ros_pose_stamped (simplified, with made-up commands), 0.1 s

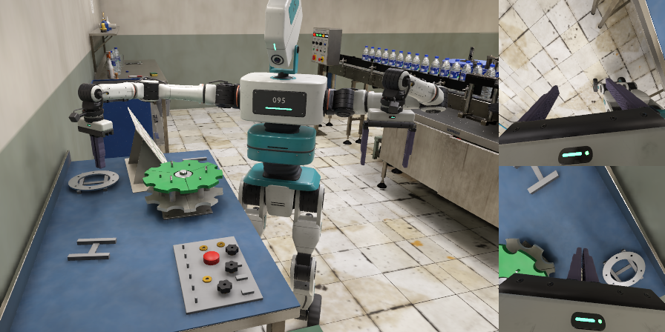R 439 -594 181, -1 -1 -100, -29 -96 1, 4. L 361 378 260, 0 0 -100, 9 -100 0, 118. Base. Camera 1577 236 699, -90 -22 -37, -24 97 1
right_pose: {position: {x: 0.4393, y: -0.5942, z: 0.1812}, orientation: {x: 0.989, y: -0.146, z: -0.002, w: 0.004}}
right_gripper: {position: 0.0037}
left_pose: {position: {x: 0.3610, y: 0.3782, z: 0.2597}, orientation: {x: -0.999, y: -0.046, z: 0.000, w: 0.001}}
left_gripper: {position: 0.1178}
base: {forward: 0.0000, left: 0.0000, turn_left: 0.000}

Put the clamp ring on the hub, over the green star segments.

right_pose: {position: {x: 0.3933, y: -0.6387, z: 0.1577}, orientation: {x: 0.991, y: -0.133, z: -0.003, w: 0.002}}
right_gripper: {position: 0.0364}
left_pose: {position: {x: 0.3612, y: 0.3785, z: 0.2597}, orientation: {x: -0.999, y: -0.046, z: 0.000, w: 0.002}}
